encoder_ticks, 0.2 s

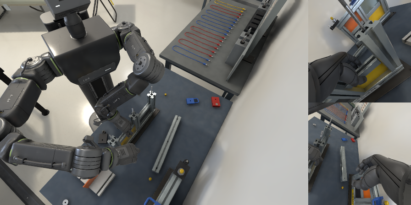R joints 102 37 -94 83 121 -64 -38, 557 -84 342, 0 0 -100, 17 99 0, 23, tips 13 21 105, 20 57 105, 5 56 105, -8 34 55, -18 33 50. L joints 105 -9 -128 114 65 -81 149, 390 -31 131, 2 5 -100, -94 -34 -3, 28, tips 13 -24 105, 19 -64 107, 3 -65 108, -9 -34 55, -18 -33 50. Torso joints 721. Base. Camera 717 -99 965, -40 31 -86, 58 81 2
3208,2468,981,2996,3422,1322,1612,23,13,21,105,20,57,105,5,56,105,-8,34,55,-18,33,50,3248,1950,592,3351,2787,1130,3739,28,13,-24,105,19,-64,107,3,-65,108,-9,-34,55,-18,-33,50,721,0,0,2048

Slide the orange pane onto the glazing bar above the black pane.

3208,2468,981,2996,3422,1322,1612,19,13,25,104,20,54,105,5,54,105,-8,34,54,-18,33,49,3248,1950,592,3350,2788,1130,3739,45,13,-12,105,19,-69,106,4,-70,106,-9,-34,55,-18,-33,50,721,0,0,2048
